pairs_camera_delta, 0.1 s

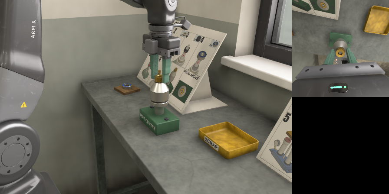R 41 -60 817, 0 92 39, 62 30 -72, 38. Base. Camera 425, 0 -92 -39

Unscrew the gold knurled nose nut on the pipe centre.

position x=-1 y=+1 z=+0 rotation rx=-0.1 ry=+8.3 rz=+3.5 | base forward=+0 left=+0 turn_left=+0.0
